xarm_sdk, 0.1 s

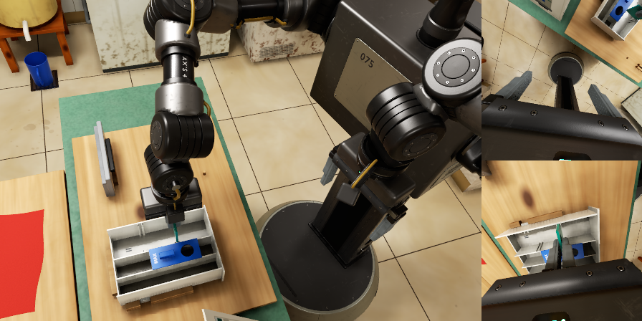R 569 -81 106, 0 0 -100, -96 29 0, 4. L 357 149 332, 0 0 -100, 0 -100 0, 110. Base. Camera 740 291 909, -39 -43 -81, -82 56 9
right.set_servo_cartesian([568.7, -81.0, 105.7, -180.0, 0.2, -107.0])
right.set_gripper_position(34)
left.set_servo_cartesian([356.8, 149.4, 331.8, 180.0, 0.0, 0.0])
left.set_gripper_position(850)
base.move(0.0, 0.0, 0.0)

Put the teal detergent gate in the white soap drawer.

right.set_servo_cartesian([568.7, -80.9, 85.1, -180.0, 0.2, -107.1])
right.set_gripper_position(0)
left.set_servo_cartesian([356.9, 148.9, 331.7, 180.0, 0.0, 0.0])
